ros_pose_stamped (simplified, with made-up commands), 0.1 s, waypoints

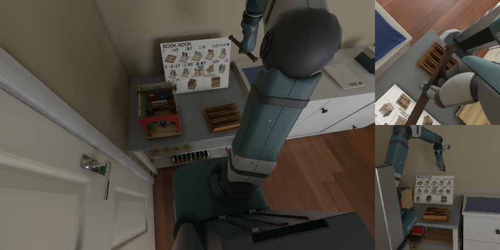R 573 -169 1125, 63 1 -78, -78 -3 -63, 0, tips 41 50 117, 20 51 123, 5 40 64. Base. Head -10 61. Camera 5 162 1523, 48 -8 -87, -17 -99 0
pose: {position: {x: 0.5732, y: -0.1691, z: 1.1246}, orientation: {x: -0.679, y: 0.654, z: -0.235, w: 0.235}}
gripper: {position: 0.0000}
thumb: {thumb_x: 0.0414, thumb_y: 0.0498, thumb_z: 0.1175}
index: {index_x: 0.0200, index_y: 0.0510, index_z: 0.1228}
middle: {middle_x: 0.0052, middle_y: 0.0400, middle_z: 0.0636}
base: {forward: 0.0000, left: 0.0000, turn_left: 0.000}
head: {pan: -0.167, tilt: 1.058}

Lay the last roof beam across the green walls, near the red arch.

pose: {position: {x: 0.5026, y: -0.1065, z: 1.1246}, orientation: {x: -0.735, y: 0.589, z: -0.215, w: 0.256}}
gripper: {position: 0.0012}
thumb: {thumb_x: 0.0343, thumb_y: 0.0570, thumb_z: 0.1152}
index: {index_x: 0.0202, index_y: 0.0481, index_z: 0.1215}
middle: {middle_x: 0.0052, middle_y: 0.0400, middle_z: 0.0635}
head: {pan: -0.164, tilt: 1.058}
